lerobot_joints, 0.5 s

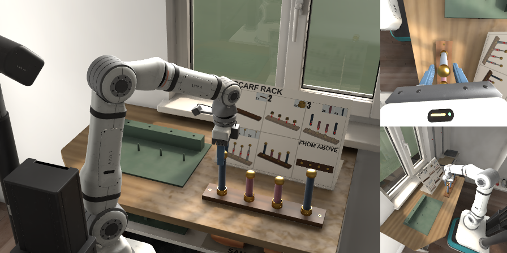R joints 35 5 112 1 64 50, 399 -237 160, -1 1 -100, 100 7 -1, 45. Torso joints 331. Base. Camera -860 -609 1038, 81 31 -51, 35 -94 -1
{"j1.pos": 35.3, "j2.pos": 4.6, "j3.pos": 112.3, "j4.pos": 0.5, "j5.pos": 63.9, "j6.pos": 50.4, "grip.pos": 41, "t1.pos": 331.3, "forward.pos": 0.0, "left.pos": 0.0, "turn_left.pos": 0.0}

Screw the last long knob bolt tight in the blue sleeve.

{"j1.pos": 35.0, "j2.pos": 4.7, "j3.pos": 112.2, "j4.pos": 0.0, "j5.pos": 64.0, "j6.pos": 15.7, "grip.pos": 41, "t1.pos": 331.3, "forward.pos": 0.0, "left.pos": 0.0, "turn_left.pos": 0.0}
